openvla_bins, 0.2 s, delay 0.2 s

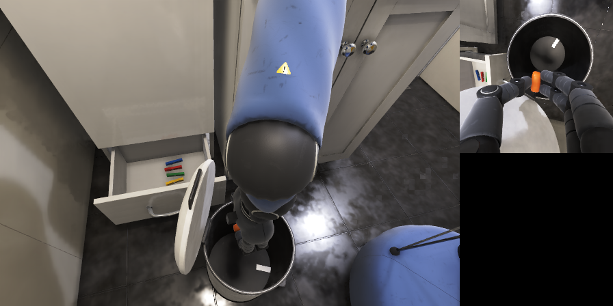R 33 171 548, -7 46 88, 29 86 -43, 14, tips 0 -20 176, 15 16 178, -15 16 178. Camera 859, 5 -58 -82

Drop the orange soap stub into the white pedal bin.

128 128 128 128 128 128 39 128 125 128 128 131 128 128 131 128
